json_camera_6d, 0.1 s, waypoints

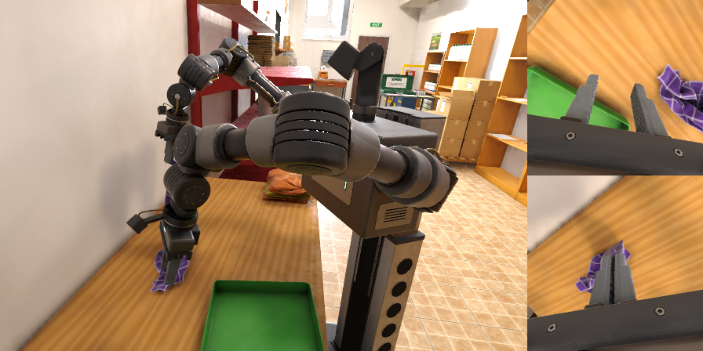R -303 -55 1008, -29 89 35, 46 -19 87, 2. L -205 205 676, -28 89 35, -40 -44 80, 40. Base. Camera 1414, 4 -93 -36
{"right": {"position": [-0.303, -0.055, 1.008], "rotation": [-0.841, -0.408, 0.354, 0.458, -0.190, 0.869], "gripper": 0.002}, "left": {"position": [-0.205, 0.205, 0.676], "rotation": [-0.873, -0.085, -0.480, -0.399, -0.441, 0.804], "gripper": 0.040}, "base": [0.000, 0.000, 0.000]}

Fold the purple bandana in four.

{"right": {"position": [-0.323, -0.034, 1.081], "rotation": [-0.779, -0.465, 0.420, 0.536, -0.146, 0.832], "gripper": 0.000}, "left": {"position": [-0.135, 0.203, 0.700], "rotation": [-0.891, 0.032, -0.453, -0.409, -0.491, 0.769], "gripper": 0.040}, "base": [0.001, 0.000, 0.000]}
